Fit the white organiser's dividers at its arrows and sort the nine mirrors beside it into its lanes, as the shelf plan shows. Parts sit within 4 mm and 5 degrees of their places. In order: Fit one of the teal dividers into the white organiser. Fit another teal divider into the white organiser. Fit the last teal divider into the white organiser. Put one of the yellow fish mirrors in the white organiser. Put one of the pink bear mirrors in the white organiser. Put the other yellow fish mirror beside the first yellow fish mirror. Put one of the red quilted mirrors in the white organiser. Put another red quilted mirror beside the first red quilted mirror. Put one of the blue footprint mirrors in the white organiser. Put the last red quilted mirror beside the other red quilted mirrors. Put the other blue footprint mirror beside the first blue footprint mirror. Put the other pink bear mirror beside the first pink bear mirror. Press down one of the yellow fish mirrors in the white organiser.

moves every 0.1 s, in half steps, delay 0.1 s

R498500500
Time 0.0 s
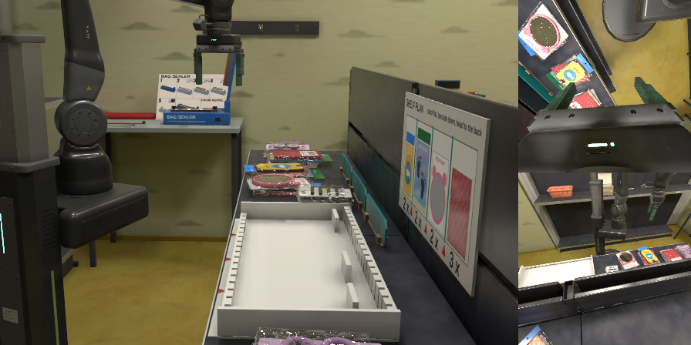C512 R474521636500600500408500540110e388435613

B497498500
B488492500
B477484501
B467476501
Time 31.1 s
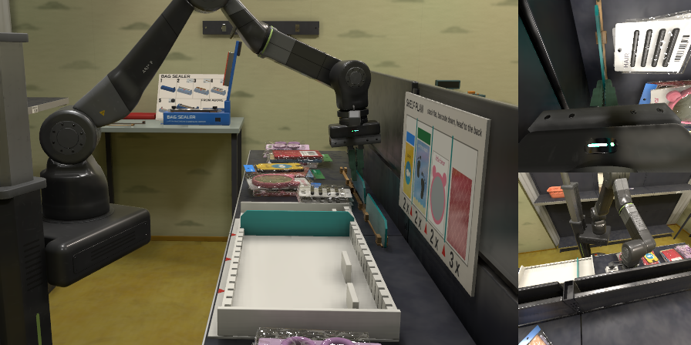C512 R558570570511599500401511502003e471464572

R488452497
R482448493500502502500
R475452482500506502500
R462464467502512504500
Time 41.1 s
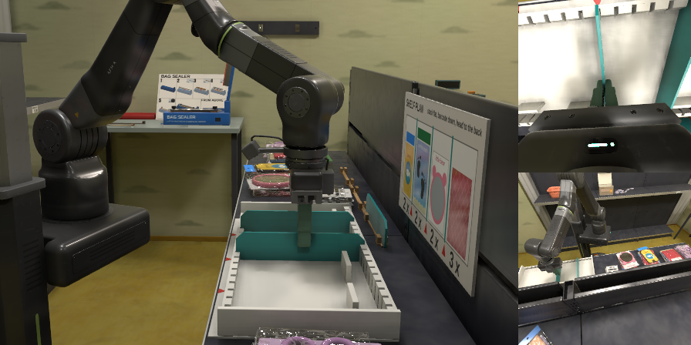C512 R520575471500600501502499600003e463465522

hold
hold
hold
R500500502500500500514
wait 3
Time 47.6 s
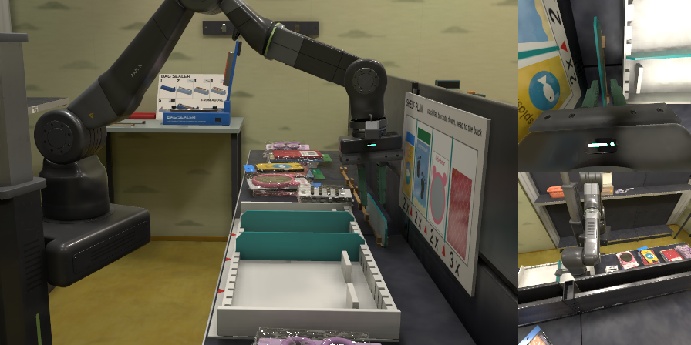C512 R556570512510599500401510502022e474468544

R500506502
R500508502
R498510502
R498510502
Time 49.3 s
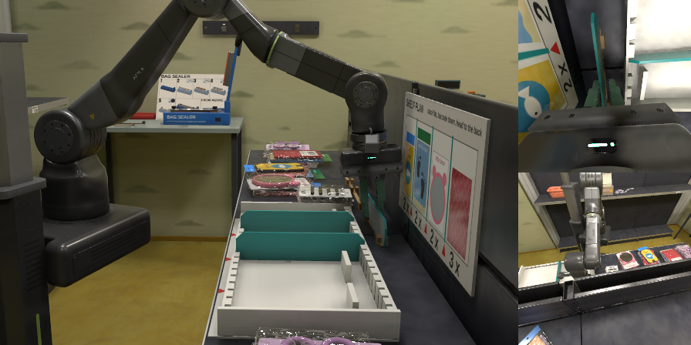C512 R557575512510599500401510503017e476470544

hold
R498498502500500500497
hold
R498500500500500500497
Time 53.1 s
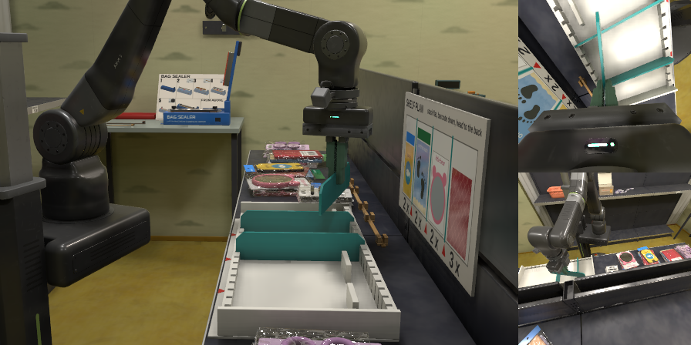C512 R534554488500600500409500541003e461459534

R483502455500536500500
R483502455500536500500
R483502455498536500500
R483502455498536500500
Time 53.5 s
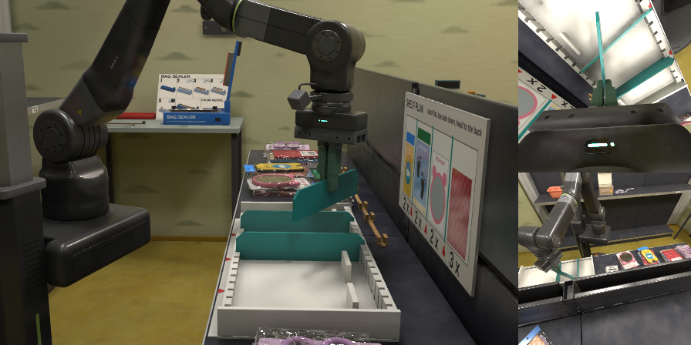C512 R530555478500600500424500565003e461461528

R483502457500534500500
R483500457500534500500
R483500455498536500500
R481500457498536500500
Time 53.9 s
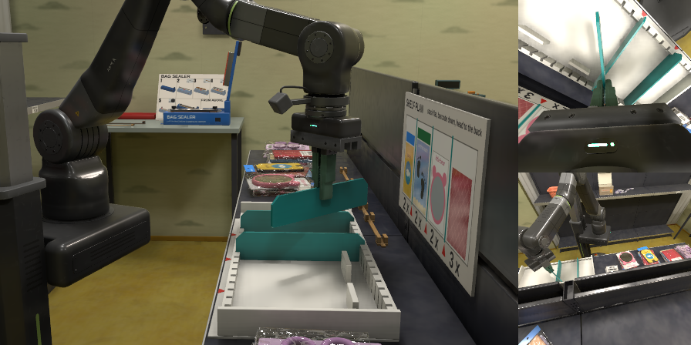C512 R527555467500600500443500582003e461463523

R481500457500536500500
R481502459500536500500
R481504459500536500500
R483502459500534500500
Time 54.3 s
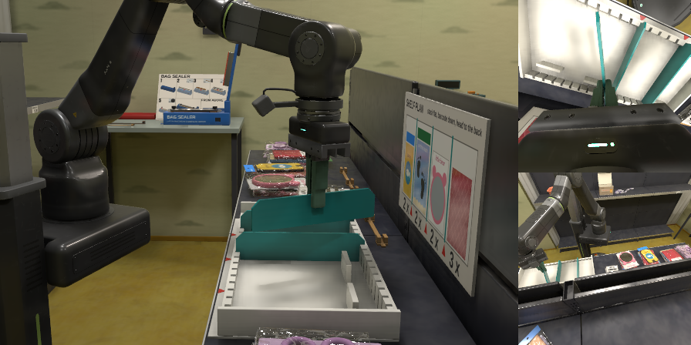C512 R523556458500600500468500595003e460465517

R485500455498534500500
R487502455498534500500
R487508459500530500500
R489514463500522498500
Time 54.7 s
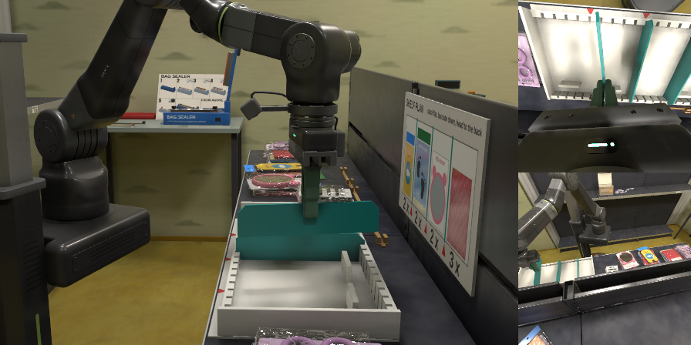C512 R520557447500600500493500600003e461469512

R492522467500512500500
R496528476500506500500
R499530486
R498526494
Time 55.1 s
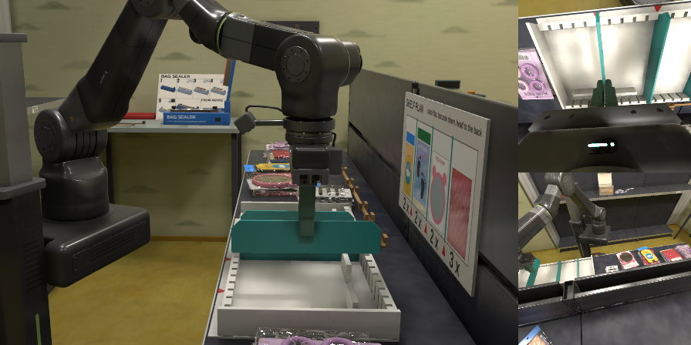C512 R519562441500600500502500600003e462473507

R500518500498500500500
R500510502
hold
R498500502
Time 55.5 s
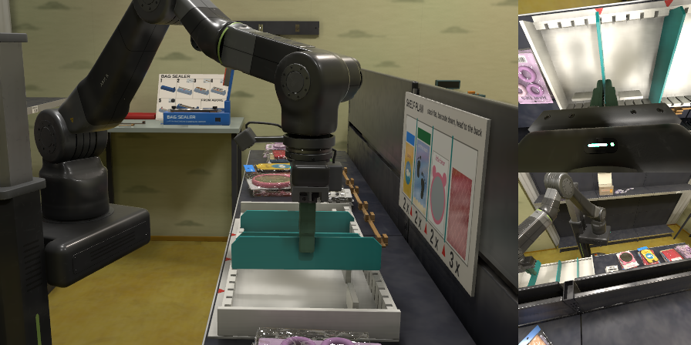C512 R519566440500600500502500600003e463474507

hold
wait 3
R500496504
hold
R500496504
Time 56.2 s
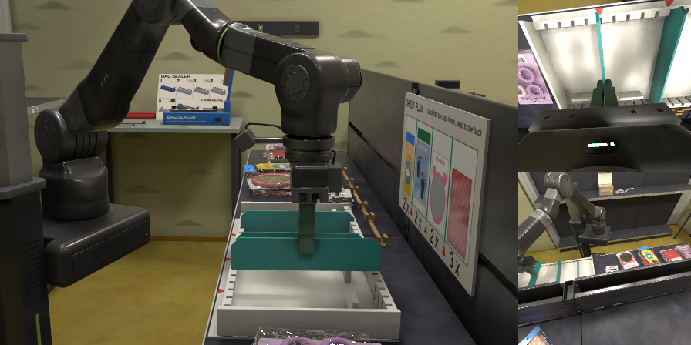C512 R519566440500600500502500600003e463474507

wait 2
R498500502
R496500502
R494502502
R494504502
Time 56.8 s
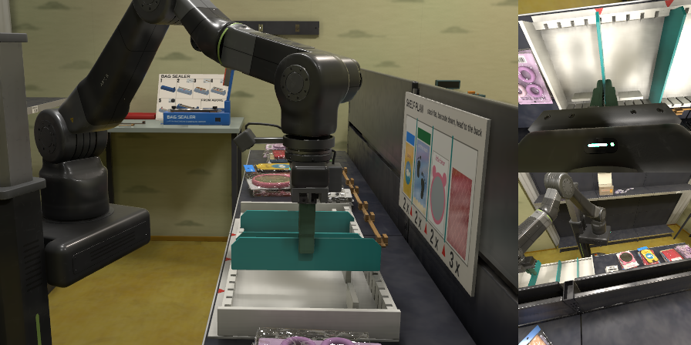C512 R519566440500600500502500600003e463474506

hold
R498502504
R498500504
hold
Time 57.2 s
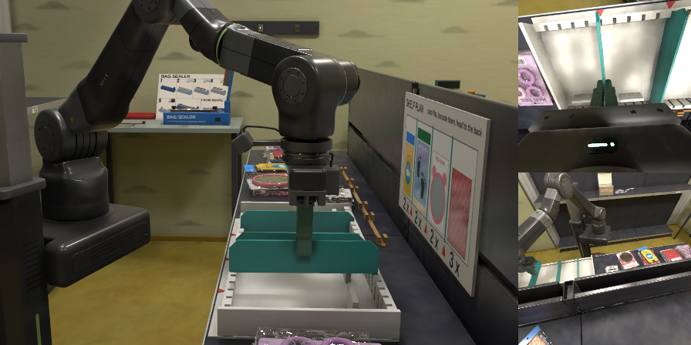C512 R518567440500600500502500600003e463474506

hold
R498500502
R498502502
R498504502
R500506504
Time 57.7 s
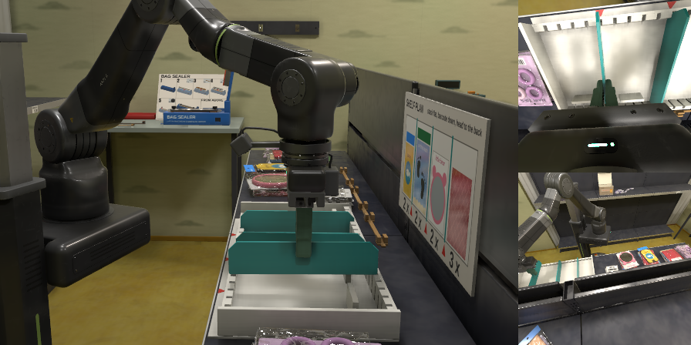C512 R518568440501600500502500600003e462474506

R500510504
R500510504
R498510502
R498510502
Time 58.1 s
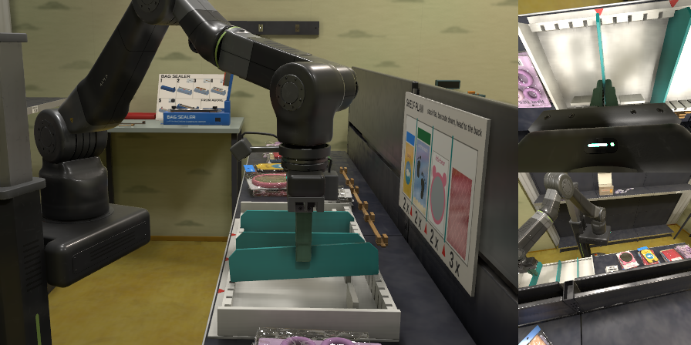C512 R518570440500600500502500600003e463475506

R500506502
R500504502
R500506502
R498506500
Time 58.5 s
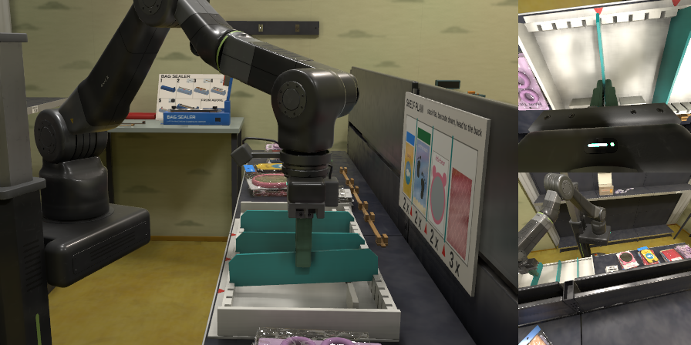C512 R518572440500600500502500600003e464476506

R498508500
R498508500
R498508500
R498498502500500500500
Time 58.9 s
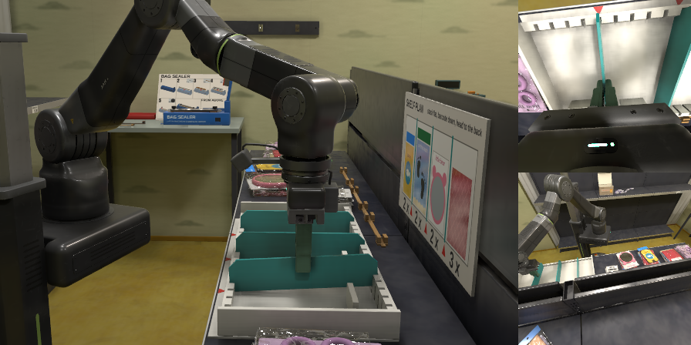C512 R518573440500600500502500600003e464476505

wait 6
R498498500
R500498500498500500500
R500500500
R500502500
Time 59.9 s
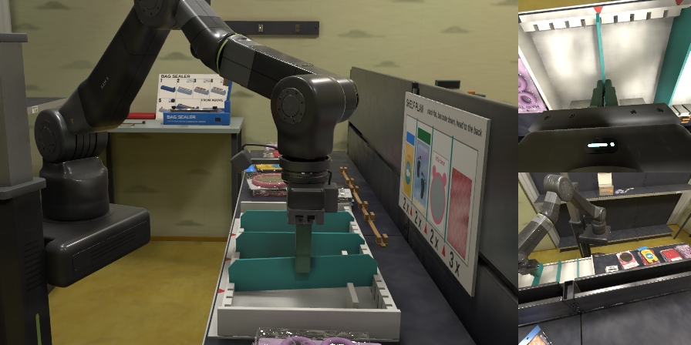C512 R518573440500600501502499600003e464476505

R500504502
R502506502
R502506502
R502506502
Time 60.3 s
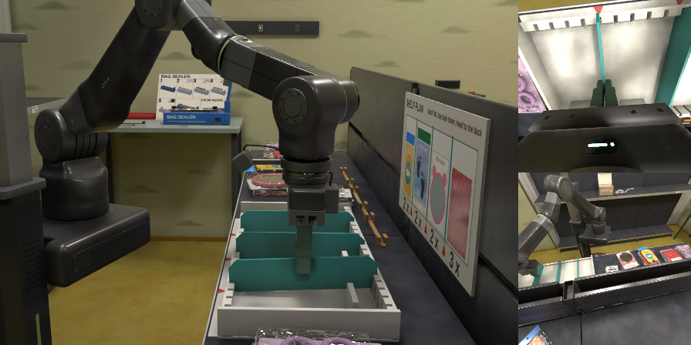C512 R518574440499600500502500600003e464477505

R500506504
R500506504
R498504502
R498506502
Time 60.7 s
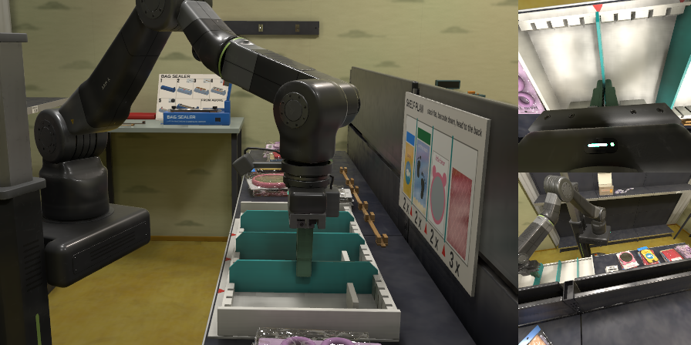C512 R518575440499600500502500600003e465477505

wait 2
R500504502500500498515
R500500502500500498521
R500488504
R502472504
R500454506
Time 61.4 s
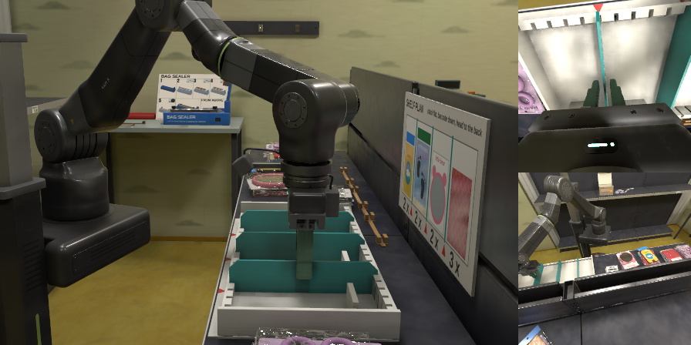C512 R518573440500600500502500600024e464476505

R498448506500500500509
R493448508
R489454513500500500507
R487456515
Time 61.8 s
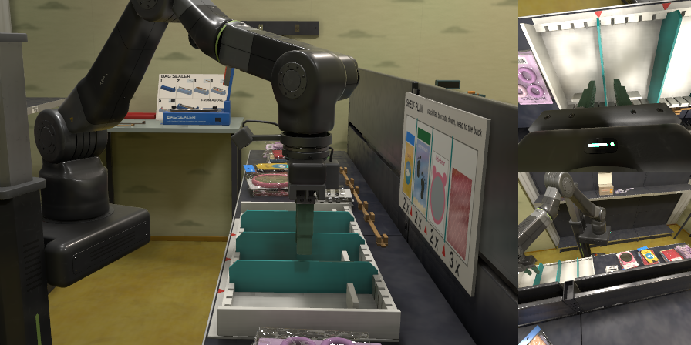C512 R518563441500600500502500600040e461471508

R489462513
R493478508
R498492504
hold
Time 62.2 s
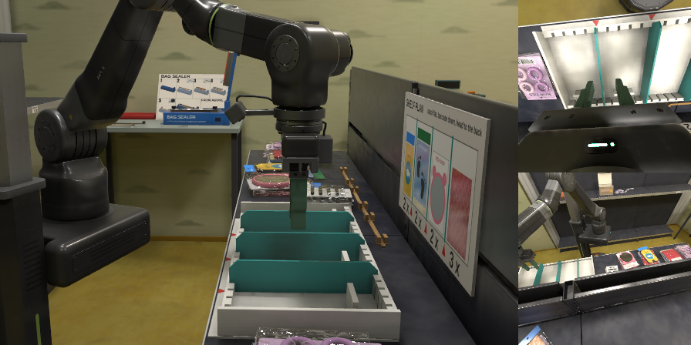C512 R516557443500600500502500600040e459468510

hold
R499498518
R499496536500500500503
R499494564
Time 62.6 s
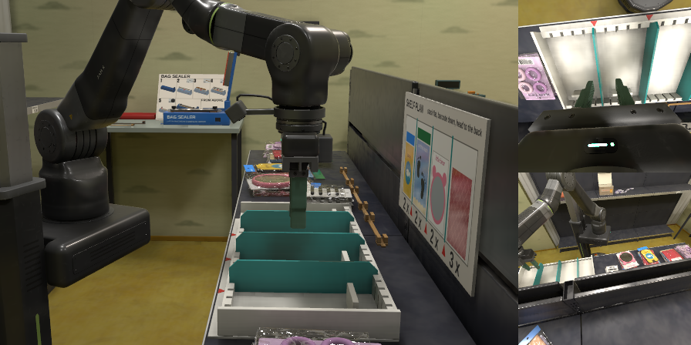C512 R516557446500600500502500600040e458466512

R498494586500500500506
R501496602
R502496604500500500508
R504494605
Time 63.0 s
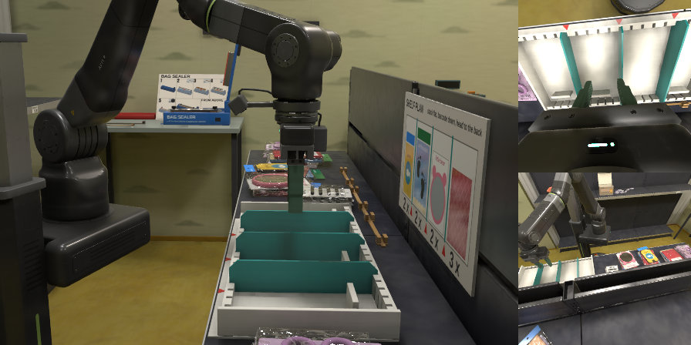C512 R516556466500600500502500600049e455458524

R505490603500500500503
R504492605
R506496607500498500504
R506500607
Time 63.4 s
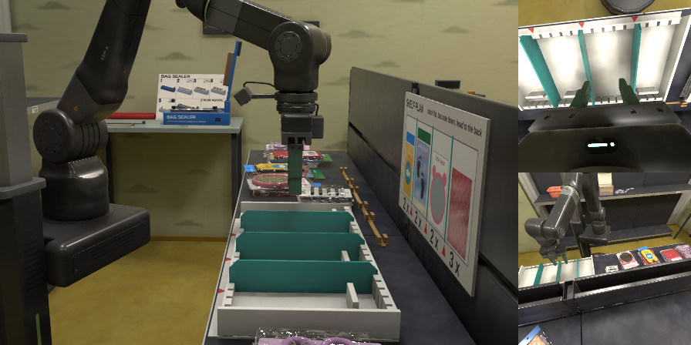C512 R517555489500600499502501600056e451451536

R506502607500498500505
R502502606502498500500
R500502608502496500504
R500504606
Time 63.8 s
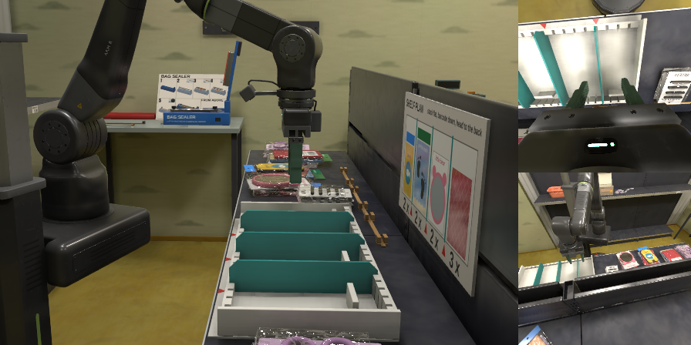C512 R518556512500600500500500600065e447448547

R503506602500498500505
R505504601500496500500
R507502599502496500504
R507502603
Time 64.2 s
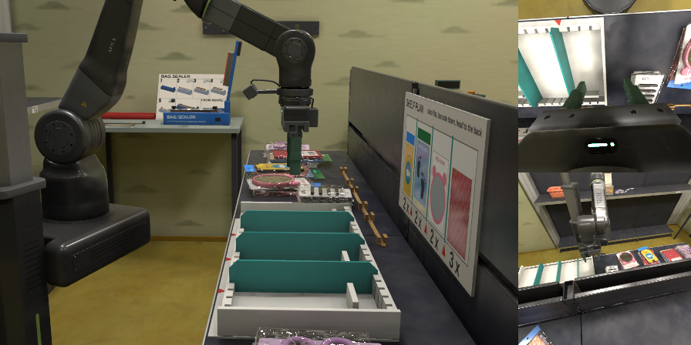C512 R519557534500600499497501600074e446446556

R508504609500498500504
R506506613500496500500
R504508611502496500505
R502504606
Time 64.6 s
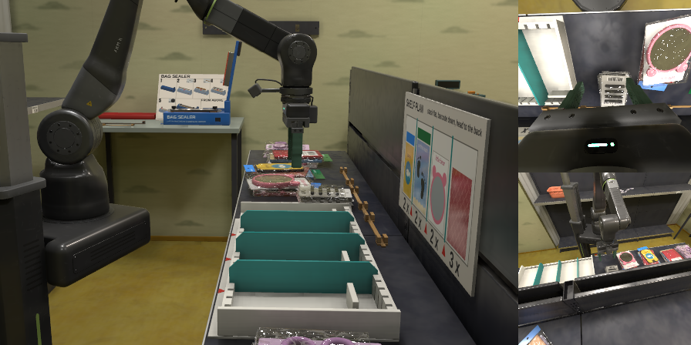C512 R521558557500600499495501600083e445446565

R502502604500498500504
R504502605500496500500
R509506603502496498504
R507504601502496498500
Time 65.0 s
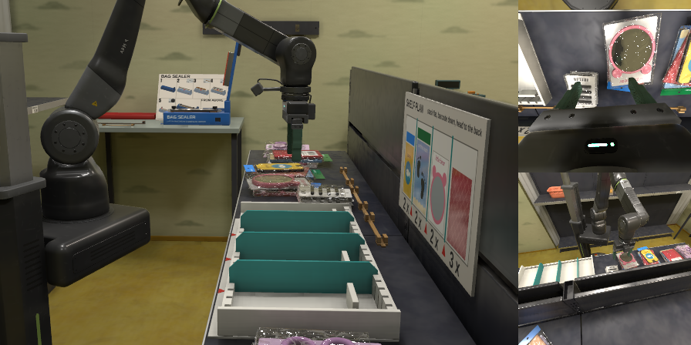C512 R522559580500600499493501600091e446448574

R503502598502496500505
R503502598
R503506598500498500504
R505506603
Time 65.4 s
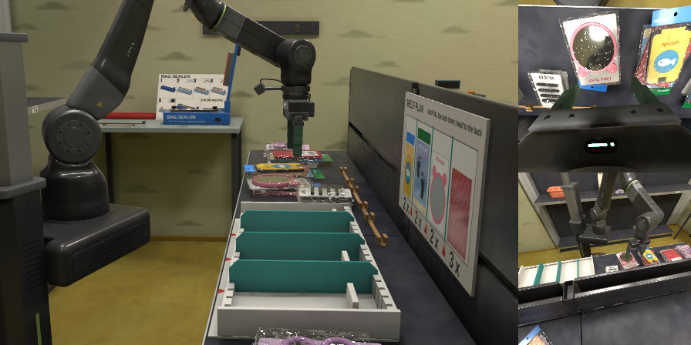C512 R523560602500600499491501600100e448450584

R507504603502496500503
R507508593
R506512581
R503520562
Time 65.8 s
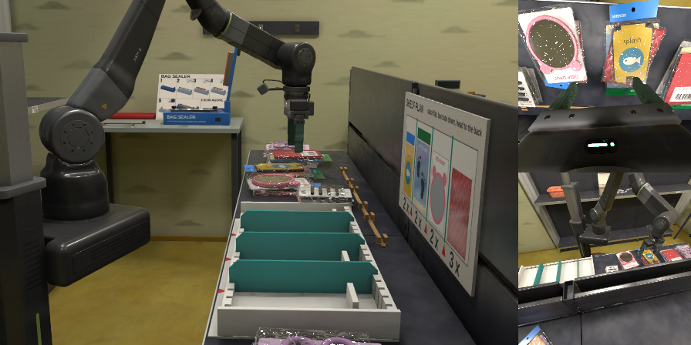C512 R525562622499600499489501599103e451456594

R499524544
R500528532500498498500
R500530528
R502530526
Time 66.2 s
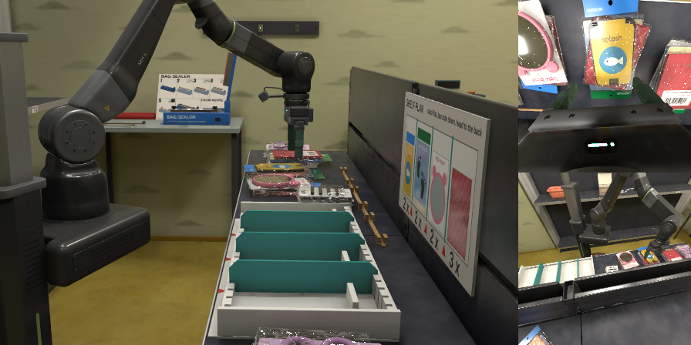C512 R525569631500600499488501599103e454460600

R502528522
R501520516
R497512510
hold
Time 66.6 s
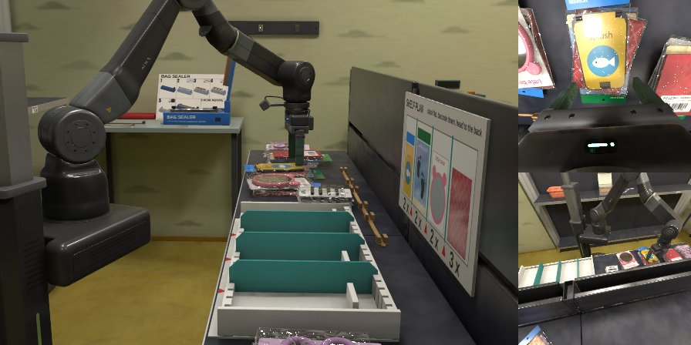C512 R526574635500600499488501599103e456463603

hold
hold
R498498500
hold
R498498498
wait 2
